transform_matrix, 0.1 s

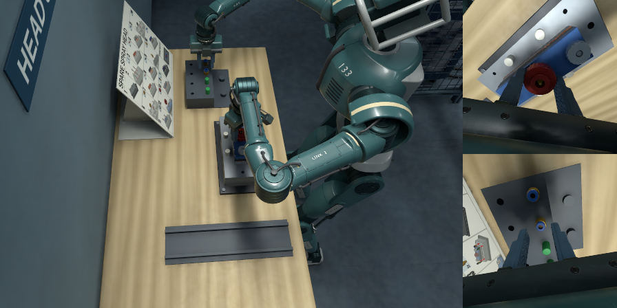R 516 -249 103, 0 0 -100, -99 -11 0, 35. L 387 85 131, 0 0 -100, 72 69 0, 44. Base. Camera 452 875 1179, -3 -56 -83, -100 -2 5
right matrix: 0.109 -0.994 0.004 0.516 -0.994 -0.109 0.002 -0.249 -0.001 -0.004 -1.000 0.103; gripper: 0.035
left matrix: -0.692 0.721 0.001 0.387 0.721 0.692 -0.001 0.085 -0.001 0.000 -1.000 0.131; gripper: 0.044
base: 0.000 0.000 0.000

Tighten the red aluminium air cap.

left matrix: -0.217 0.976 0.000 0.387 0.976 0.217 -0.001 0.085 -0.001 0.000 -1.000 0.131; gripper: 0.040
